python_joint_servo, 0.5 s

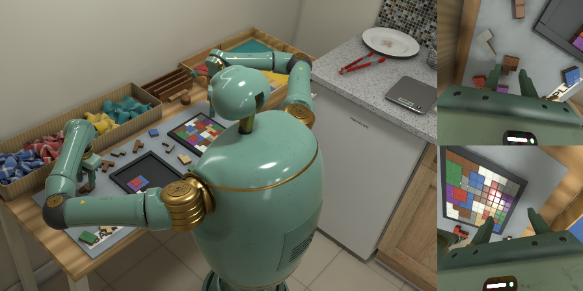R joints 110 62 -98 107 -121 105 -26, 499 -320 93, 0 0 -100, 61 -79 0, 72. L joints 86 45 -74 97 118 -117 14, 540 239 53, 0 0 -100, -97 -25 0, 39. Torso joints 226. Base. Camera -439 812 1215, 46 -59 -67, -73 -67 9
right.servo_j([1.912, 1.074, -1.717, 1.865, -2.109, 1.828, -0.448])
right.gripper.move(0.072)
left.servo_j([1.509, 0.782, -1.297, 1.699, 2.058, -2.042, 0.245])
left.gripper.move(0.039)
torso.move(0.226)
base.move(0.000, 0.000, 0.000)

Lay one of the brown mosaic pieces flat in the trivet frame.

left.servo_j([1.493, 0.780, -1.296, 1.698, 2.038, -2.028, 0.237])
